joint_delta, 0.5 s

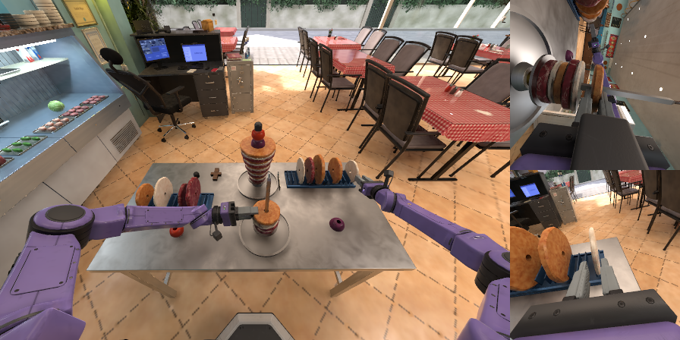R joints 64 64 86 65 96 -9 0, 693 -515 102, 93 1 -37, 1 -100 0, 23. L joints 82 41 56 95 55 -53 -47, 473 0 156, 8 -100 1, 0 1 100, 15. Torso joints 779. Base. Head 0 45. Camera 132 0 718, 71 0 -70, 0 -100 0

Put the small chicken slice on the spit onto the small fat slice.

R500500500500500499500500 L488493501487501494497495 B500500500
